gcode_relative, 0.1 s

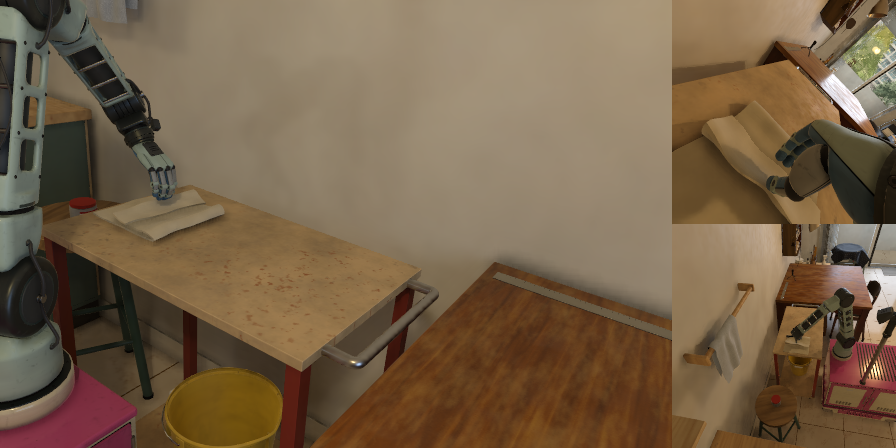R 688 52 855, 0 0 -100, 3 -100 0, 20, tips 12 23 104, 17 55 105, 3 56 105, -11 56 103, -23 58 92. Camera -99 -902 1304, 79 48 -38, 55 -83 10

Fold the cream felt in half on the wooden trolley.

G91 G1 X0.2 Y-12.4 Z1.0 A0.0 B0.0 C-0.5 S20.0
